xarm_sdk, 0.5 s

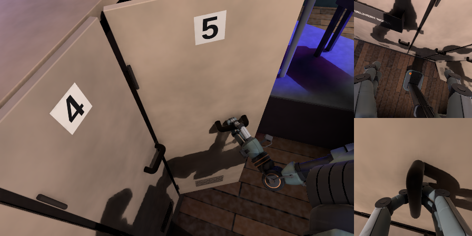R 291 -519 1153, 75 -63 22, 11 -21 -97, 0, tips 0 -2 143, 12 2 143, -12 2 145. L 299 329 1477, 39 -6 -92, 21 -96 16, 126, tips 0 75 145, 12 -74 147, -12 -74 147. Camera 257 -73 1830, 29 -49 -82, -93 -34 -12
right.set_servo_cartesian([291.0, -518.7, 1153.3, -77.1, -4.7, -131.1])
right.set_gripper_position(0)
right.move_thumb(0.0, -2.5, 142.7)
right.move_index(11.5, 2.0, 142.7)
right.move_middle(-11.5, 2.1, 145.3)
left.set_servo_cartesian([299.1, 328.9, 1477.2, 170.2, -21.5, 16.0])
left.set_gripper_position(850)
left.move_thumb(0.0, 75.1, 145.4)
left.move_index(11.5, -74.1, 146.5)
left.move_middle(-11.5, -74.1, 146.5)

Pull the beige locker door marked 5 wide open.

right.set_servo_cartesian([268.9, -466.6, 1153.8, -77.8, -6.3, -134.8])
right.move_thumb(0.0, 12.9, 133.6)
right.move_index(11.5, -5.4, 139.2)
right.move_middle(-11.5, -11.8, 138.4)
left.set_servo_cartesian([298.6, 328.8, 1477.2, 170.1, -21.5, 16.0])
